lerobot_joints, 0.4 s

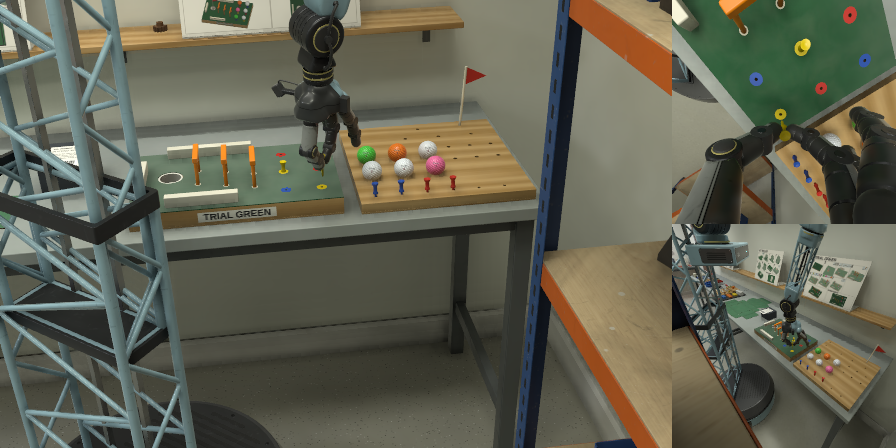R joints 32 73 6 124 0 -20 -34, 449 -145 87, 10 7 -99, 99 6 10, 3, tips 0 -14 175, 30 94 176, 0 12 177, -30 95 176. Torso joints 894. Base. Camera -861 -1033 832, 73 48 -50, 53 -85 -3
{"j1.pos": 31.7, "j2.pos": 73.3, "j3.pos": 6.4, "j4.pos": 124.1, "j5.pos": -0.1, "j6.pos": -20.3, "j7.pos": -33.8, "grip.pos": 2, "thumb_x.pos": 0.0, "thumb_y.pos": -13.9, "thumb_z.pos": 175.2, "index_x.pos": 30.3, "index_y.pos": 94.1, "index_z.pos": 176.2, "middle_x.pos": 0.0, "middle_y.pos": 12.0, "middle_z.pos": 177.4, "ring_x.pos": -30.3, "ring_y.pos": 94.7, "ring_z.pos": 176.4, "t1.pos": 893.9, "forward.pos": 0.0, "left.pos": 0.0, "turn_left.pos": 0.0}

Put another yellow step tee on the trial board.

{"j1.pos": 30.3, "j2.pos": 74.5, "j3.pos": 6.0, "j4.pos": 123.3, "j5.pos": 0.8, "j6.pos": -21.0, "j7.pos": -33.5, "grip.pos": 0, "thumb_x.pos": 0.0, "thumb_y.pos": -7.0, "thumb_z.pos": 171.9, "index_x.pos": 30.3, "index_y.pos": 94.2, "index_z.pos": 176.1, "middle_x.pos": 0.0, "middle_y.pos": 0.4, "middle_z.pos": 172.3, "ring_x.pos": -30.3, "ring_y.pos": 94.6, "ring_z.pos": 176.5, "t1.pos": 893.9, "forward.pos": -0.1, "left.pos": 0.0, "turn_left.pos": 0.0}
